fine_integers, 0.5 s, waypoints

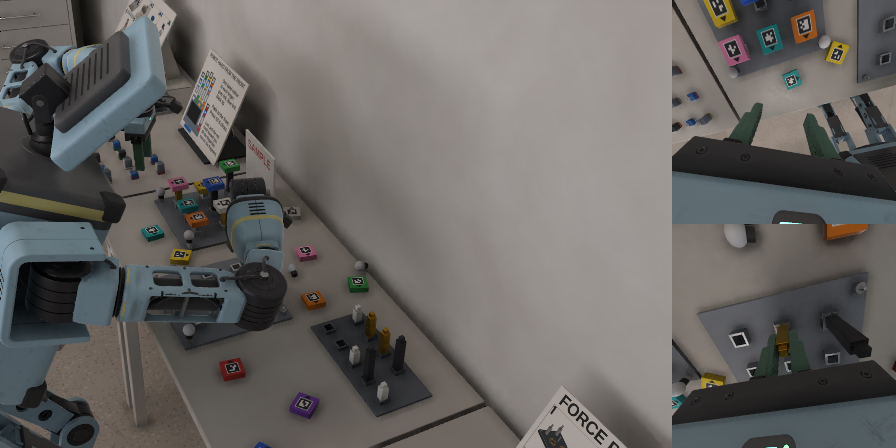R 489 -28 56, 0 0 -100, 0 -100 0, 15. L 361 304 208, 0 0 -100, -50 -86 0, 58. Base. Camera -59 -1319 1114, 43 72 -55, 88 -48 6
48865,-2840,5633,-31401,39,64,1525,36120,30442,20772,30296,-8161,23,5843,0,0,0

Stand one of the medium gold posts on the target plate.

48889,-2851,5252,-31406,39,65,951,36118,30440,20774,30296,-8162,23,5843,-4,-5,0
